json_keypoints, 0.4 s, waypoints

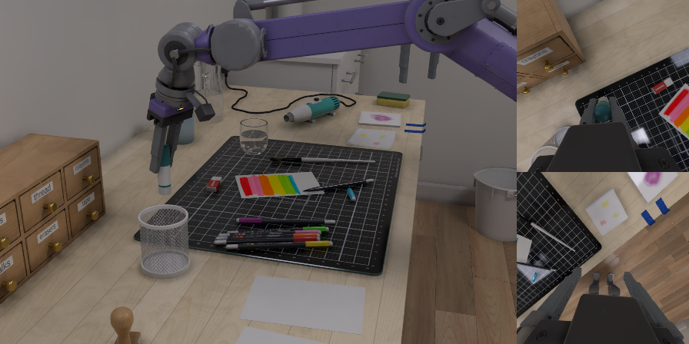R 534 55 208, 0 0 -100, 0 -100 0, 80. L 496 723 121, 25 12 -96, 42 -91 0, 23. Camera -539 1100 551, 80 -46 -38, -49 -87 1
{"right": {"points": [533.7, 55.3, 328.2, 533.7, 105.3, 208.2, 533.8, 5.3, 208.2]}, "left": {"points": [465.6, 709.4, 236.5, 504.7, 703.6, 121.2, 486.4, 743.0, 121.2]}}

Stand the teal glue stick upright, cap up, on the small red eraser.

{"right": {"points": [533.7, 55.3, 328.3, 533.7, 105.3, 208.3, 533.8, 5.3, 208.3]}, "left": {"points": [546.1, 586.8, 231.8, 580.3, 591.6, 116.4, 571.8, 609.9, 116.5]}}
